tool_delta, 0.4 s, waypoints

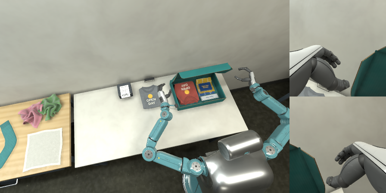R 656 1109 700, -73 35 59, 45 -39 80, 50, tips 15 15 124, 21 79 125, 4 80 126. L 108 1111 589, 43 35 83, 73 40 -55, 51, tips 15 -14 125, 21 -80 125, 4 -80 125. Base. Camera 1344, -5 90 42, 100 5 0

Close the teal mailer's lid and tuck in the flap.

R500525508515494459501t500500500i500500500 L502476506485494541501t500500500i500501501m500500500 B500500500
